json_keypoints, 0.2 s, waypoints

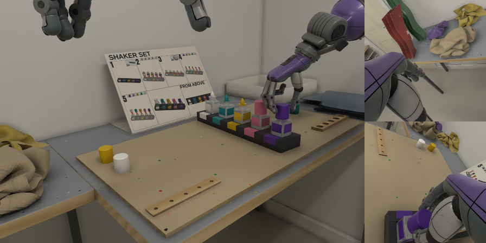R 414 -226 118, 0 0 -100, 86 51 0, 31, tips 16 23 125, 24 69 126, 6 69 126, -10 40 66. L 430 329 331, 0 1 -100, -94 -34 0, 96, tips 15 12 123, 21 -106 124, 4 -106 125, -13 -107 122. Base. Camera 260 528 318, 51 -81 -30, -85 -52 -5
{"right": {"points": [414.6, -225.8, 237.9, 392.2, -239.2, 118.0, 436.3, -213.1, 117.8], "thumb": [15.8, 22.8, 124.8], "index": [23.6, 68.9, 125.9], "middle": [6.0, 69.1, 125.6], "ring": [-10.1, 40.4, 66.1]}, "left": {"points": [430.2, 328.8, 451.4, 375.8, 309.9, 331.2, 485.0, 348.9, 331.6], "thumb": [15.0, 12.0, 123.1], "index": [21.1, -105.7, 124.2], "middle": [4.0, -106.2, 125.3], "ring": [-12.5, -106.9, 121.5]}, "base": [0.0, 0.0, 0.000]}

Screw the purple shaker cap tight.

{"right": {"points": [415.2, -227.1, 237.8, 399.8, -235.6, 117.9, 429.2, -218.4, 117.8], "thumb": [15.8, 39.6, 120.2], "index": [22.5, 60.4, 123.4], "middle": [6.0, 62.4, 122.6], "ring": [-10.1, 40.4, 63.7]}, "left": {"points": [429.9, 329.4, 451.8, 375.3, 310.7, 331.6, 484.9, 348.6, 331.9]}, "base": [-0.1, 0.1, 0.000]}
